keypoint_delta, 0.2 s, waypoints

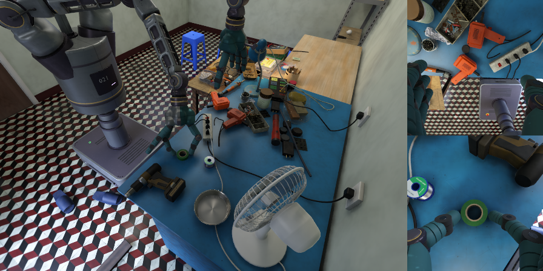R -96 800 624, 4 85 -53, -100 0 -7, 63, tips 0 -48 232, 37 164 207, 0 43 235, -37 164 207. L 144 549 950, 0 100 0, -54 0 -84, 202, tips 0 120 232, 37 -117 234, 0 -117 234, -37 -117 234. Camera 829, 1 74 67, 100 -2 0

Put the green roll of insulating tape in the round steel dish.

R500500500478500498521500501t500505500i500497503m500491499r500496503 L500500499499500501499499501
